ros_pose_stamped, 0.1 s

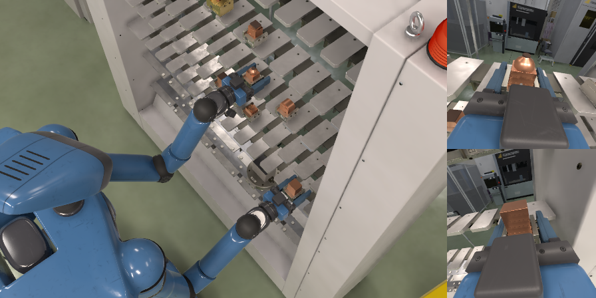R 649 -235 1126, 100 1 0, 1 -100 0, 59. L 739 90 1321, 100 0 0, 0 -100 0, 59. Base. Camera 55 -631 2596, 29 39 -87, 78 -62 -2
right_pose: {position: {x: 0.6486, y: -0.2349, z: 1.1256}, orientation: {x: -0.707, y: -0.001, z: -0.707, w: 0.002}}
right_gripper: {position: 0.0593}
left_pose: {position: {x: 0.7391, y: 0.0900, z: 1.3210}, orientation: {x: -0.709, y: 0.000, z: -0.706, w: 0.003}}
left_gripper: {position: 0.0594}
base: {forward: 0.0000, left: 0.0000, turn_left: 0.000}

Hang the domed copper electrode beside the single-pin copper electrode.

right_pose: {position: {x: 0.6476, y: -0.2340, z: 1.1279}, orientation: {x: -0.707, y: -0.002, z: -0.707, w: 0.002}}
right_gripper: {position: 0.0404}
left_pose: {position: {x: 0.7356, y: 0.0913, z: 1.3266}, orientation: {x: -0.709, y: -0.002, z: -0.705, w: 0.002}}
left_gripper: {position: 0.0404}
base: {forward: 0.0001, left: 0.0000, turn_left: 0.000}
